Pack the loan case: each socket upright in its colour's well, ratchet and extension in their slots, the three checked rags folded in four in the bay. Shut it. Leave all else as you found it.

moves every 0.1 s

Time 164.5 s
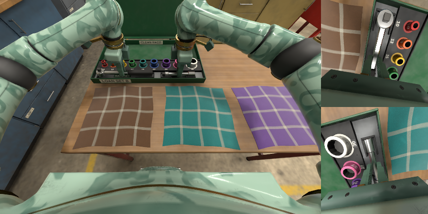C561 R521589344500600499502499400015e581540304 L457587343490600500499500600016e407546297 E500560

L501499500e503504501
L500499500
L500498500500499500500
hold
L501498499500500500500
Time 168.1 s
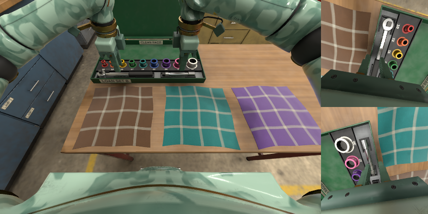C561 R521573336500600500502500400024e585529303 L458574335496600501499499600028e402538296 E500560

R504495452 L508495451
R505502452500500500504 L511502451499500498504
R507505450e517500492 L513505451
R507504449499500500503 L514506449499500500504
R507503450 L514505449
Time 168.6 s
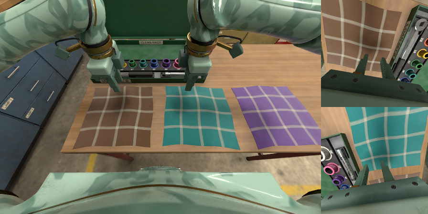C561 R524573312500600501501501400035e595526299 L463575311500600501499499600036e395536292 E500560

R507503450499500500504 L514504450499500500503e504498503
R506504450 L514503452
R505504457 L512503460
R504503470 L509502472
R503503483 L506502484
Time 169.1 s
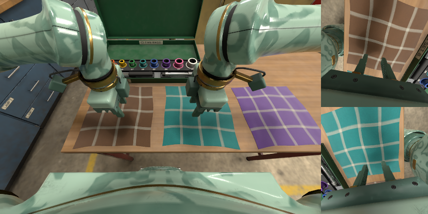C561 R528575290500600501501501400039e600523296 L470576290499600501499499600039e399534295 E500560

hold
R500500498499500500504 L501500498499501500504
hold
R500499499500500500497 L500499499500500500497
hold
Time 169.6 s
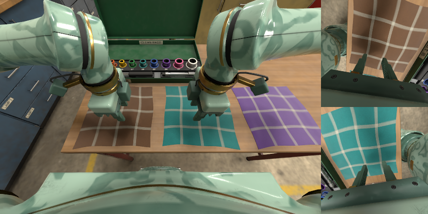C561 R528575288500600500501500400041e600523296 L470577288499600500499500600042e400534295 E500560

hold
R500500500
hold
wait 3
B497505500
B493514500
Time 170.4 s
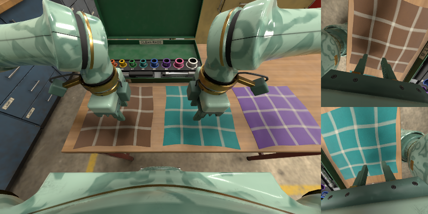C561 R528576288499600500501500400041e600523296 L470577288499600500499500600040e399533295 E500560

B488524500
R498499498500500499500 B483533501
B479539501
R499499499 B477543500
B477545500
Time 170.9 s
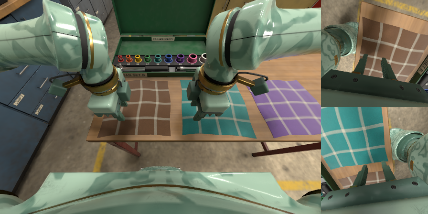C561 R528576288500600500501500400041e602523297 L470576288499600500499500600040e402534296 E500560

B478544500
B480540501
B482534501
B486526500
B492515500
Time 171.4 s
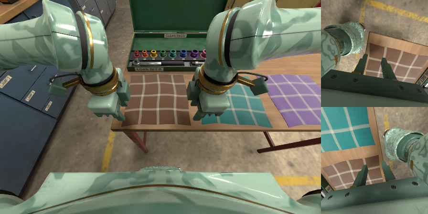C561 R528575288500600500501500400041e601523297 L471577288500600501499499600040e401534296 E500560

hold
hold
hold
hold
hold
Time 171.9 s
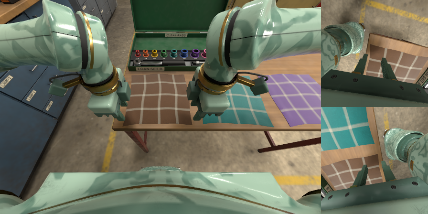C561 R528575288500600500501500400041e600523296 L470576288499600500499500600040e400534295 E500560

hold
R501507500 L500506500
R500515499 L499513499
R499527498 L498525498
R497534498 L497533497499500499500
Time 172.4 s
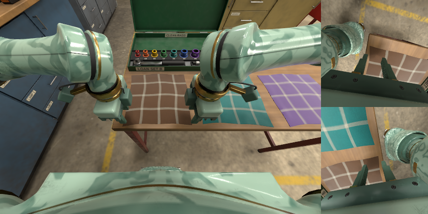C561 R528584288500600500501500400041e599528297 L470584288499600500499500600040e399538294 E500560

R498531499 L498530497
R499522500 L499521499500500500500
R500513499 L500513500e501515497
R500509499 L501510500
R499506499 L501507499
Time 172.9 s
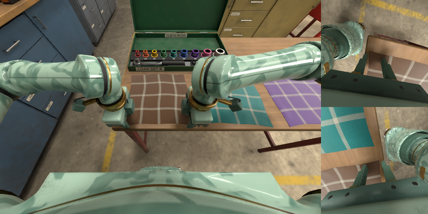C561 R527593288500600500501500400041e599537297 L470594287500600500499500600040e398549292 E500560

R500505499 L500505499
L500503500
R501501499
L499501500
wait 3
R500501500
L500502500
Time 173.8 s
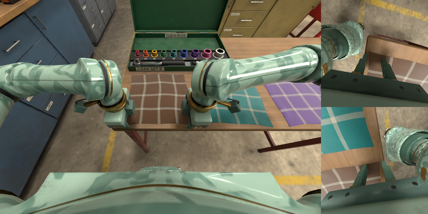C561 R527595288500600500501500400041e599538297 L470595288500600500499500600040e398550292 E500560

R500502500
L500503500
L500504500
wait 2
R500502500499500500460 L500504500499500500490
L500504500499500500490
L500504500499500500490
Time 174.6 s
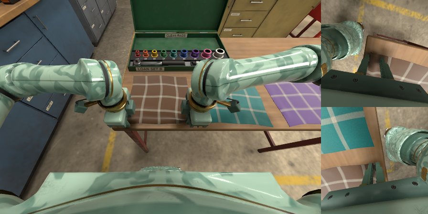C561 R527595288500600500501500400003e599538297 L470595288500600501499499600030e398550292 E500560

L500504498499500500490
L500504498499500500490
L500504498498500500490
L500504498498500500490
L500504498498500500492
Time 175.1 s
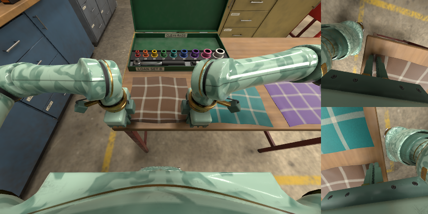C561 R527595288500600500501500400003e599538297 L470595288500600501499499600011e398550292 E500560

L500504498499500500494
hold
hold
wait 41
R500500501 L500501500
R500497502 L500498502
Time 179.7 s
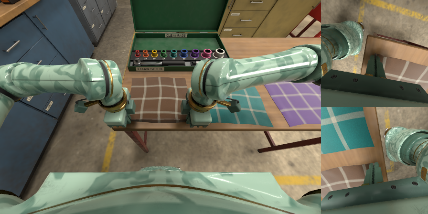C561 R527594288500600500501500400003e599538297 L470595288500600501499499600003e398550292 E500560

R500491505 L500491505499500500500
R500484508e501492500 L500484508499500500500
R500481510 L500481510498500500500
R500481512499500500500 L500481512
R500482513498500500500 L499481512498500500500
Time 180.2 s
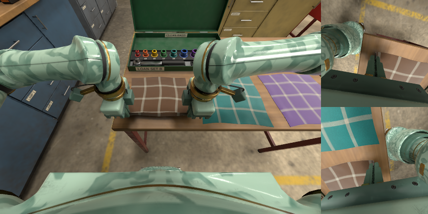C561 R527587293500600499501499400003e599533297 L470587292500600498499502600003e398544293 E500560

R500484514497500500500 L499482512497500500500
R500485514497500500500 L499484513496500500500
R500485515497500500500 L499486515496500500500
R500485516496500500500 L499487516496500500500
R500486516496500499500 L500487517496500500500
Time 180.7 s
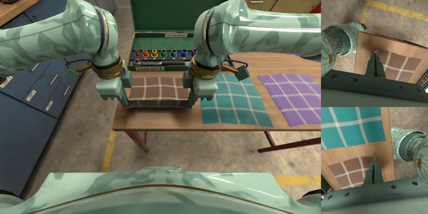C561 R527579300500600493501493400003e599528297 L469579300500600491499509600003e399537294 E500560

R500488517496500499500 L500488517496500500500e505496503
R500489518496500500500 L499490517496500500500
R500493519495500500500 L500494519496500500500
R501497519495500500500 L500497521496500501500
R501501520495500500500 L501501520495500501500
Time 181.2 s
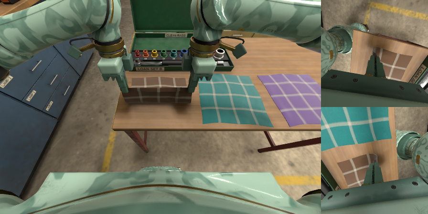C561 R527574310500599484501484401003e596526298 L469575309500599483499517599003e402535296 E500560

R500504520495500500500 L501504519495500500500
R500507519495500500500 L500508519495500500500
R500508518496500500500 L499509519496500500500
R500508518496500500500 L500509518496500500500
R499508516496501500500 L500508516496500500500
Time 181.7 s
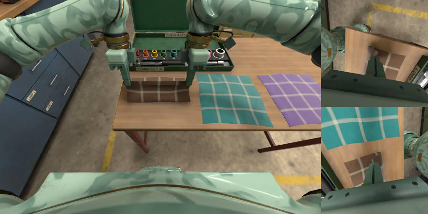C561 R527578320500597475501475403003e591529301 L469578320500597474499526597003e407537299 E500560

R499506512497500500500 L500506512497500500500
R499503508 L500504508
R500501504500500500500 L500501503500500500500
R500500501 L500500501
hold
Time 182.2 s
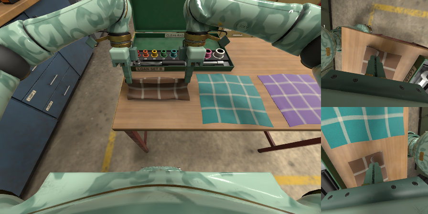C561 R527580325500596472501472404003e588530302 L469580324500596471499529596003e410538300 E500560

hold
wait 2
R500501501499500500500 L500500501
R501504504498500500500 L500502504499500500500
R501507508497500499500 L500505509498500500500
R501510512497500499500 L500508513497500500500
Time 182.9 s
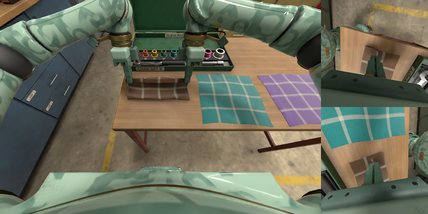C561 R527581326500595470501470405003e587531303 L469582326500595470499530595003e411539300 E500560

R500512514497500500500 L500510514497500500500
R501512514497500500500 L499510514498500500500e511510503
R501512513 L499511512499500500500
R501511511499500500500 L499511510499500500500
R500511509 L499510508
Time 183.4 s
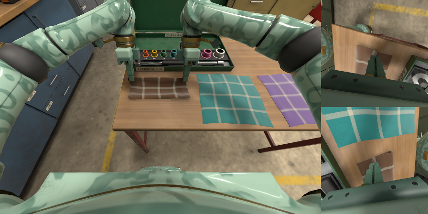C561 R527588333501594465501465406003e581535304 L469587333500594466499534594003e417543302 E500560

R501509507 L498509507
R500507505 L499507505
R500504503500500500525 L500505503500500500525
R500502501
hold
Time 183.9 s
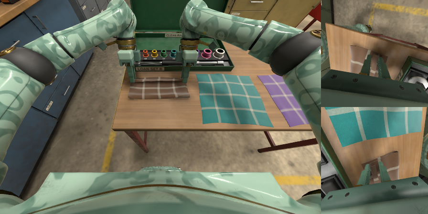C561 R527591336500593464501464407028e579538305 L469591335500594465499535594029e419545302 E500560

hold
hold
hold
hold
hold
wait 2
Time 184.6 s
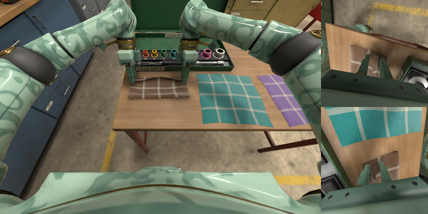C561 R527591336500594465501465406028e579538305 L469591335500594465499535594028e419545302 E500560

R500499501501500500500 L500499502501500500500
R500498504502500500500 L501499504502500500500
R500497509504500500500 L501498509504500500500
R499495512506500500500 L501495512505500500500
R499488513509500500500 L501488513509500500500
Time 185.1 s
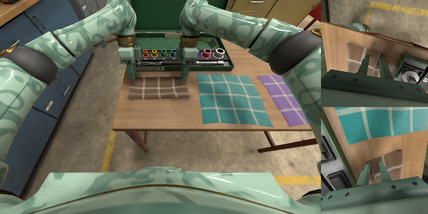C561 R527590340501596471501471404028e578537305 L469589339500596471499529596028e420545303 E500560

R498480512512500500500e506493499 L501480511512500500500
R500473507514500500500 L500474507514500500500
R501472503513500500500 L498473504513500500500
R501478500510500500500 L498478502510500500500
R501486500507500500500 L499486501506500500500
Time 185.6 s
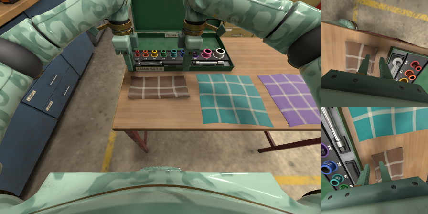C561 R527578343500600492501492400028e583531304 L469577343500600492499508600028e415540302 E500560

R501494500 L500493501503500500500
R500497500
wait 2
L500500499
hold
L500500499
L500500499
hold
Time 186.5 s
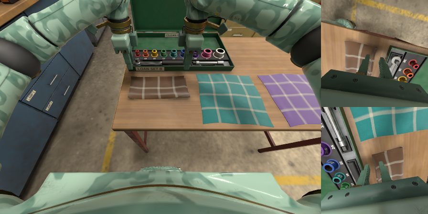C561 R527577343500600493501493400028e584530304 L469577343500600493499507600028e414539302 E500560

hold
R500499500500498501505 L502500494500498500505
R499499501501495501504 L505500487501495500503
R498499502501490501500 L507500480502490500500
R497500501502486501500 L509499475502486499500e490500496
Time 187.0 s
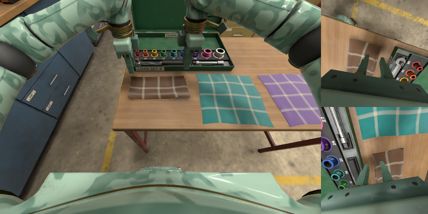C561 R526576344500600494511494401032e584531304 L471577337501600495489505599031e412539301 E500560

R497500500502484502500 L513500471502484498500
R496500499502484502503 L515501470502483499504
R495500499502483502500 L515500471502483499500
R494500498502483502500 L514499473502483499500
R493499496501483502500 L514499474501482499500
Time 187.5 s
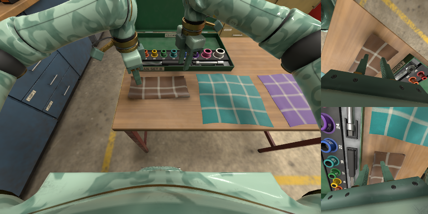C561 R524577344497600497540498408035e583535304 L478577323503600501460501592035e409537300 E500560

R492499495501483502503 L515499475501482499503
R491500494500483502500 L517499475501483499500
R491500493500483502500 L518500476501483499500e509494504
R491500492500483502500 L519500477501483499500
R491501491500482502504 L519500478501483499503
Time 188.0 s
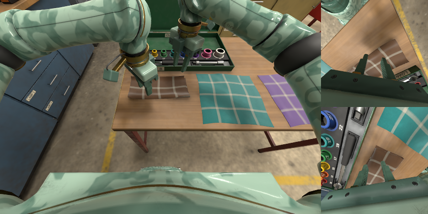C561 R519577340495600496566500425042e582538304 L488577311504600504433499575041e413532301 E500560

R491501490499482501500 L518500479502483498500
R491500490499483501500 L517502480501483498500
R490500489499483501500 L516503482501483499500
R491501488499483501500e493508501 L516503484501482499500
R492502487499483501500 L516503485501483499500
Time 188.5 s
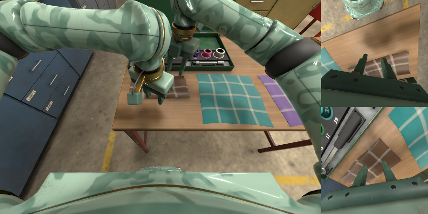C561 R514578335495600492586500450042e579541305 L496579302504600508413499550041e421526303 E500560

R492503486499483500500 L515502486501483499504
R493503485498483500500 L515503487501483499500e520491502
R493503484498482500500 L515503488502483499500e520493502
R493503484499483501500 L515504489502483499497
R492504483499483501500 L515504489501483499500
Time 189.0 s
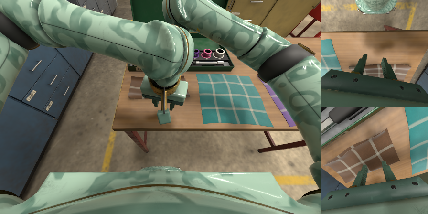C561 R510580327497599489598501479042e576544305 L504581296502599512402499521042e431521305 E500560

R493505483498483500500 L514503491501483499500
R494506484498484500500 L512503492502484499500
R495504488499488500500 L509502494502488500500
R497502492499493500500 L506501495500493500500
R499500496500497500500 L502500497500497500500
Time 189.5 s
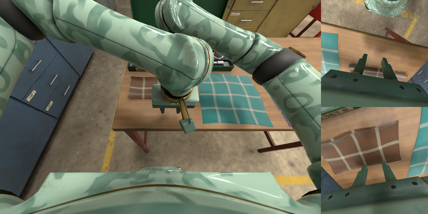C561 R508582321500599486600500500042e574546305 L509583293499599514400500499042e440516304 E500560

R500500498500499500500 L500500499
hold
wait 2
B502501500
B505503500
B510505501
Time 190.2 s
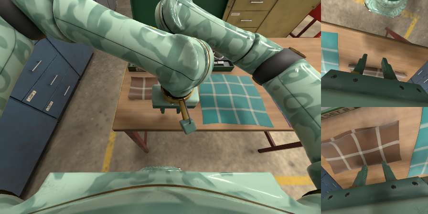C561 R508582321500599487600500501042e574547305 L509583293499599514400500499042e440516304 E500560

B514507501
B517508501
B519509500
B520510501
B521511501
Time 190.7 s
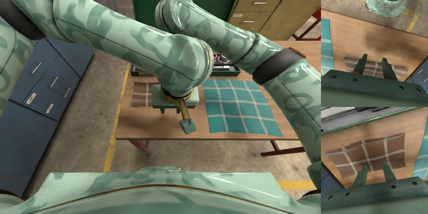C561 R508582321500599486600500500042e574547305 L509583293499599514400500499042e440516304 E500560

B521511501
B520510501
B519509501
B517508501
B513507500
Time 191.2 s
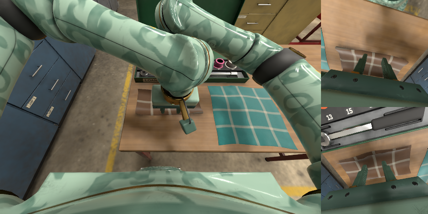C561 R508582321500599486600500500042e574547305 L509583293500599514400500499042e441516304 E500560

B509505500
hold
hold
hold
hold
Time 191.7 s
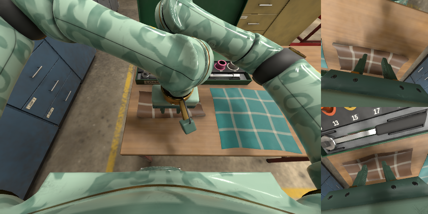C561 R508582321500599486600500501042e574547305 L509583293500599514400500499042e440516304 E500560

hold
R501506500 L501507501
R503513499 L501515502
R504520499 L501520503
R503522499 L501520502
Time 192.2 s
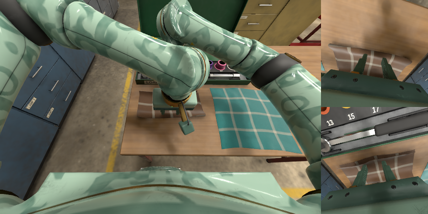C561 R509587321500599486600500500042e575551304 L509588294499599514400499499042e441520305 E500560

R501519498 L501516501
R500513498 L501512500500501499500
R500509499 L500508500
R500506500 L500506499
R500504500 L500504500
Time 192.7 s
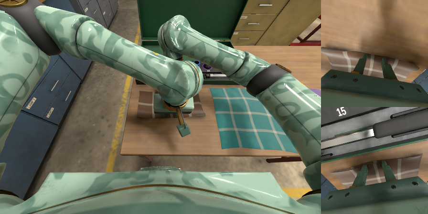C561 R509594321500599486600500500042e575556302 L510594294500599514400500500042e441525306 E500560

R500503500
hold
hold
R500503500499500500490 L501502500500500500490
R500503500499500500490 L501502499500500500490
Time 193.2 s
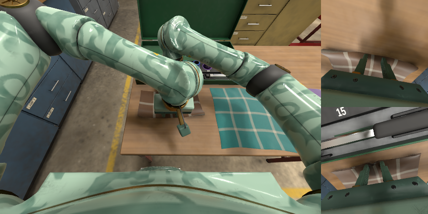C561 R509594321500599486600500500032e575556303 L510594294500599514400500500033e441525306 E500560

R500502499500500500490 L500502499500500500490
R500503499500500500490 L500502500500500500490
R501503500500500500490 L499502500500500500490
R501502500500500500490 L500503499500500500490
R500502500500500500490 L500503499499500500490
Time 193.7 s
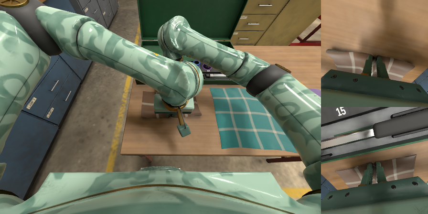C561 R509594321500599486600500500013e575556303 L510594295500599515400500500012e442525306 E500560

R500503500500500500494 L500502499499500500493
R500503500500500500494 L499503499499500500494
hold
hold
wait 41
R501497501 L499496499499500501500e500500500
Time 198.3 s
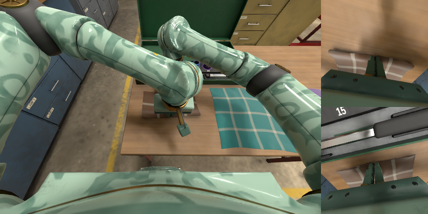C561 R509594321500599486600500501005e575556303 L510594294501599514400501500004e441525306 E500560

R501490501500501500500 L499489498
R501481500500501500495 L500480498
R501475498 L501474498500499501500
R501473498 L502471499
R501474499e500481503 L502473500
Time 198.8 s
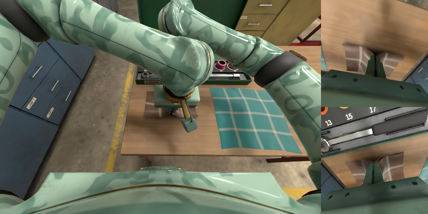C561 R510583320500599486600500500004e576548304 L510583294499599514400499499004e441517304 E500560

R501474500 L500474501500501500500
R500474500 L498474501e496486496
R500473500500501500500e502470503 L497474501500501500500
R501473500500503500500 L497475501499502500500
R502471501500504500500 L497474501499503500500
